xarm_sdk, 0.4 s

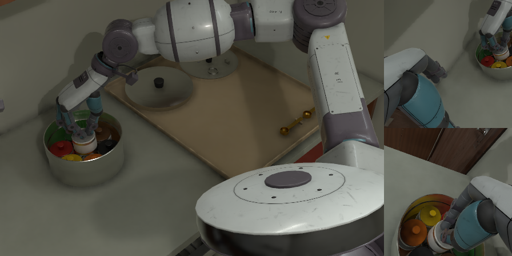R 787 -270 110, 0 0 -100, 65 76 0, 1, tips 21 47 153, 29 63 153, 5 74 155. L 806 6 264, 0 1 -100, -71 70 0, 119, tips 21 14 152, 30 -130 154, 6 -130 154. Base. Camera 23 497 1047, 38 -64 -66, -86 -51 0
right.set_servo_cartesian([786.9, -270.3, 110.0, 179.9, -0.1, 139.5])
right.set_gripper_position(11)
right.move_thumb(21.3, 46.9, 152.9)
right.move_index(29.4, 63.4, 153.2)
right.move_middle(4.8, 74.1, 155.3)
left.set_servo_cartesian([806.0, 6.2, 264.0, 179.8, 0.2, -134.8])
left.set_gripper_position(850)
left.move_thumb(21.4, 13.5, 151.9)
left.move_index(29.9, -129.6, 153.6)
left.move_middle(5.8, -130.1, 154.5)
base.move(0.0, 0.0, 0.0)

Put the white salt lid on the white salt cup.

right.set_servo_cartesian([787.4, -270.2, 101.5, 179.9, -0.1, 139.5])
right.set_gripper_position(0)
right.move_thumb(19.8, 57.4, 149.2)
right.move_index(29.9, 59.9, 151.6)
right.move_middle(5.8, 65.5, 151.6)
base.move(0.0, -0.2, 0.0)
